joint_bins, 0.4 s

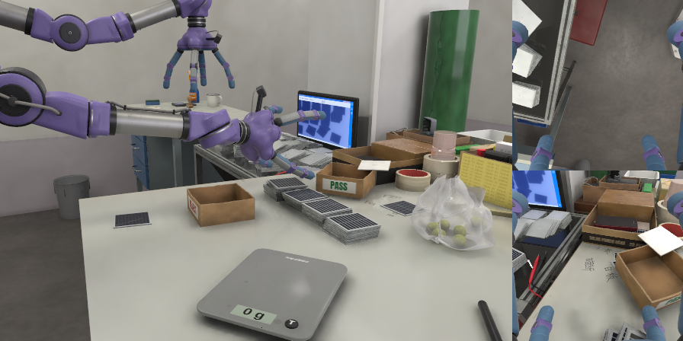R joints 42 -5 40 74 -22 65, 941 -103 129, 90 37 -24, 11 -72 -69, 195, tips 0 -110 179, 110 0 178, 0 110 179, -110 0 179. L joints 66 4 44 58 -143 123, 777 305 260, 0 0 -100, -35 -94 0, 195, tips 0 110 179, 110 0 179, 0 -110 179, -110 0 179. Camera 464 -1159 361, 32 91 -26, 94 -33 0

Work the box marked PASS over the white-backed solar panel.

135 128 116 140 130 114 255 128 128 128 128 128 128 128 128 128 128 128 128 128 128 128 128 128 128 255 128 128 128 128 128 128 128 128 128 128 128 128
